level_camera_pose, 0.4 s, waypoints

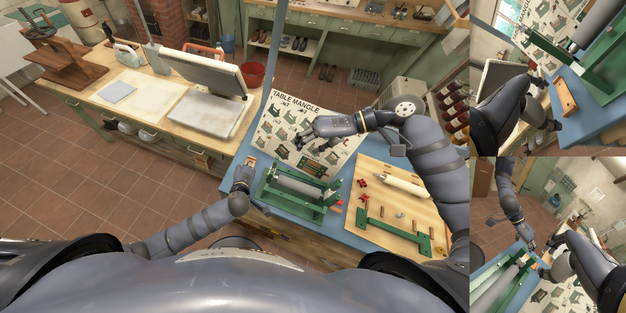R 230 435 296, -25 97 4, -96 -26 14, 40, tips 15 19 124, 24 75 125, 6 75 125, -10 40 66, -21 39 60. L 37 652 292, -17 92 36, -45 25 -86, 89, tips 15 3 124, 24 -100 126, 6 -101 125, -10 -40 66, -22 -40 59. Base. Camera 747, 0 85 52, 100 0 0
R557609324475597504404474514040t500500500i500500500m500500500r500500500l500500500 L509663323483592536455525414089t500500500i500500500m500500500r500500500l500500500 B500500500

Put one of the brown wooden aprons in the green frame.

L509670323483592536455525414049t500475500i500519500m500519500
